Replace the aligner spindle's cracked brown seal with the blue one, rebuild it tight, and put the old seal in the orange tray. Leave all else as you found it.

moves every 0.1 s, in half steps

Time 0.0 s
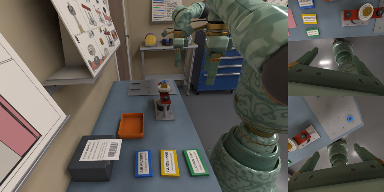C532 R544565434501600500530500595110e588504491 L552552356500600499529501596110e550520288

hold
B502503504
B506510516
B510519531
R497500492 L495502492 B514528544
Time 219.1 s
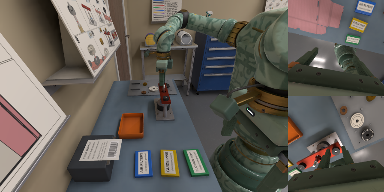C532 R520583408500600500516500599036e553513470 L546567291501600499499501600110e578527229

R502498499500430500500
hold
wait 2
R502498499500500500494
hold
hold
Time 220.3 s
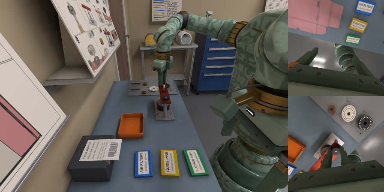C532 R520583408500600500568500574025e553515471 L546567291501600499499501600110e578527229

R502500499498618501500
R502500499498618501500
R502500499498618501500
R503500501498618501500
R503500501498618501500
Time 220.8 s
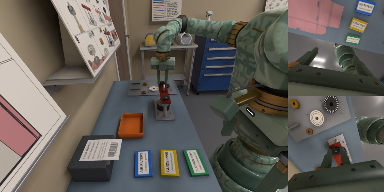C532 R520583408500600500596500473025e553520472 L546567291501600499499501600110e578527229

R503500501498618501500
R502500499500618500500
R502500499500618500500
R502500499500618500500
R503500501500618500500
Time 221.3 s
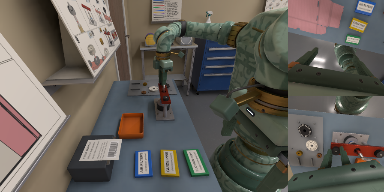C532 R520583408500600500520500402025e552526472 L546567291501600499499501600110e578527229

R503500501498616501500
R503500501498616501500
R502500499498618501500
R502500499498618501500
R502500499498618501500e500516500
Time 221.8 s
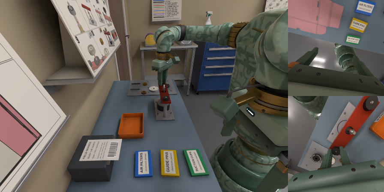C532 R520583408500600500422500437025e552532472 L546567291501600499499501600110e578527229

R503500501497618499500
R503500501498618501500
R503500501500618500500
R502500499500618500500
R502500499498618501500
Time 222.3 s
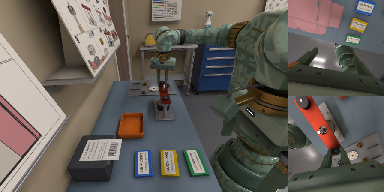C532 R520583408500600500409500540025e552537472 L546567291501600499499501600110e578527229

R502500499498610501515
R503500501498568501511
R500500500500524500500
R500498500
R500498500500492500500
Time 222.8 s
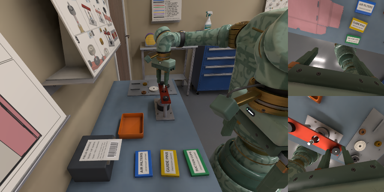C532 R520583408500600500433500574036e552541471 L546567291501600499499501600110e578527229

R500498500500452500500
R502498499500408500500
R502500499500386500500
R500500500500382500500
R500498500500382500500
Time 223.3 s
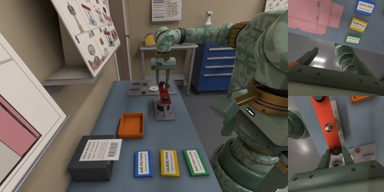C532 R520583408500600500400500494036e552536472 L546567291501600499499501600110e578527229

R501498502500382500500
R501498502501382502500
R500498500501382502500
R502498499502382499500
R502498499502382499500
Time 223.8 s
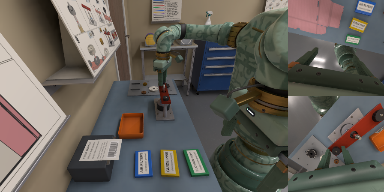C532 R520583408500600500460500408036e552529472 L546567291501600499499501600110e578527229

R500498500500384500500
R500500500500384500500
R501500502500382500500
R502498499500382500500
R502498499500384500500
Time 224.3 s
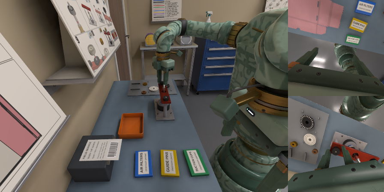C532 R520583408500600500563500422036e552524472 L546567291501600499499501600110e578527229

R500498500501382502500
R500498500500382500500
R500498500500382500500
R503500501500382500500
R503500501500382500500
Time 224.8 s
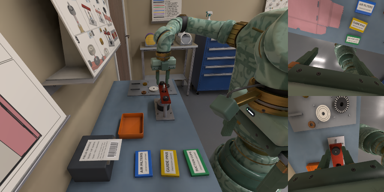C532 R520583408500600500598500521036e553519472 L546567291501600499499501600110e578527229

R502498499502382499500
R500498500502382499500
R500500500500382500500
R500498500500382500500
R502498499500384500500
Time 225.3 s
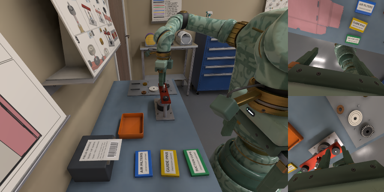C532 R520583408500600500526500596036e553515471 L546567291501600499499501600110e578527229

R502498499502390499484e500480494
R500500500500430500500
R500500500500476500500
hold
R500500500500500500494
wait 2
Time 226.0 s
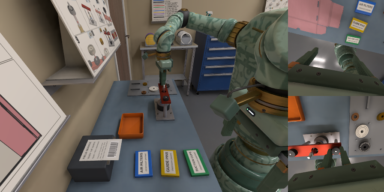C532 R520583408500600500485500599025e553513470 L546567291500600499499501600110e578527229

R500500500501550502500
R500500500500598500500
R500500500500616500500
R500500500498618501500
R500500500498618501500
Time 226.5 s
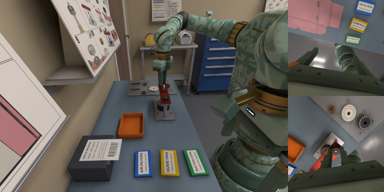C532 R520583408500600500568500573025e553516471 L546567291501600499499501600110e578527229

R501500502498618501500
R501500502498618501500
R501500502498618501500
R501500502498618501500
R501500502500618500500
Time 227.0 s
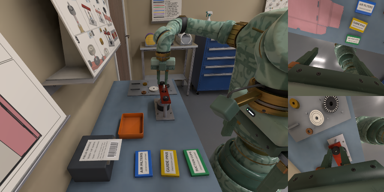C532 R520583408500600500596500473025e553521472 L546567291501600499499501600110e578527229

R501500502500618500500
R503500501500618500500
R503500501500618500500e501510504
R503500501500618500500
R503500501500618500500
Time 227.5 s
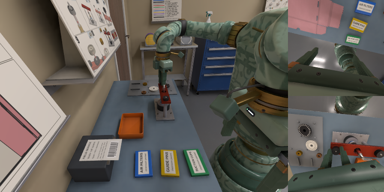C532 R520583408500600500520500402025e552525472 L546567291501600499499501600110e578527229

R503500501498616501500
R503500501498616501500
R503500501500618500500
R503500501500618500500
R502500499498618501500
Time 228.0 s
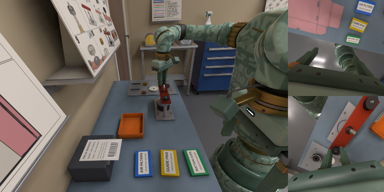C532 R520583408500600501422500437025e552530472 L546567291501600499499501600110e578527229

R502500499498618501500
R502500499498618501500
R502500499498618501500
R502500499498618501500
R502500499498618501500
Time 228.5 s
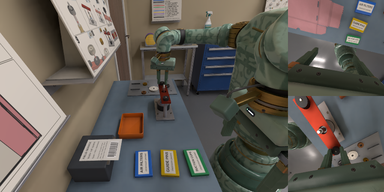C532 R520583408500600501409500541025e552537472 L546567291501600499499501600110e578527229

R502500499498610501514
R500500500498568501511
R500500500498524501500
hold
R502498499500492500500
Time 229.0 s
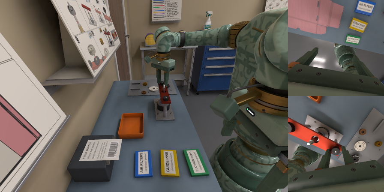C532 R520583408500600500433500574036e552541471 L546567291501600499499501600110e578527229

R502498499500450500500
R502498499500406500500
R500500500501386502500
R500500500501382502500
R500498500500382500500
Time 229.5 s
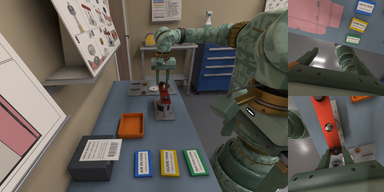C532 R520583408500600500400500494036e552536472 L546567291501600499499501600110e578527229

R500498500502384499500
R503498501502382499500
R502498499500382500500
R500498500500382500500
R501500502500384500500
